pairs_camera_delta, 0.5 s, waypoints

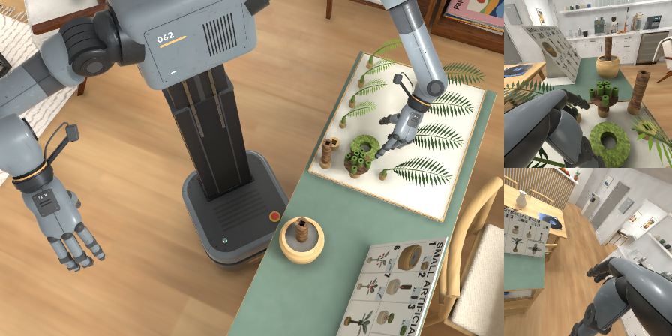R -313 116 935, 8 44 89, 42 80 -43, 96, tips 17 -13 122, 29 106 123, 6 107 125, -18 107 121. L 388 -86 1491, -42 33 85, 13 -90 41, 70, tips 17 13 122, 29 -104 124, 6 -44 75, -13 -40 67. Base. Camera 1417, -8 -44 -89

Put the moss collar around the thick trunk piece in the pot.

R: position x=+0 y=+0 z=+0 thumb thumb_x=+0 thumb_y=+0 thumb_z=+0 | L: position x=-27 y=+22 z=+60 grip=-2 thumb thumb_x=+0 thumb_y=-2 thumb_z=+1 index index_x=+0 index_y=+1 index_z=+0 middle middle_x=+0 middle_y=+0 middle_z=+0 ring ring_x=+0 ring_y=+0 ring_z=+0 | base forward=+0 left=+0 turn_left=+0.0
